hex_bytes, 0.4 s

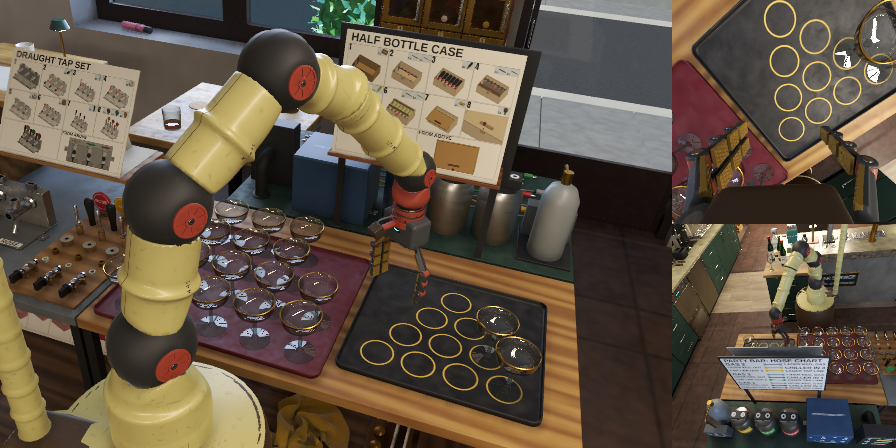R 188 782 989, 1 100 0, 60 -1 -80, 110. Camera 944, 4 54 84, 100 -7 0

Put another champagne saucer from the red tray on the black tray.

5054818498068049A62A0
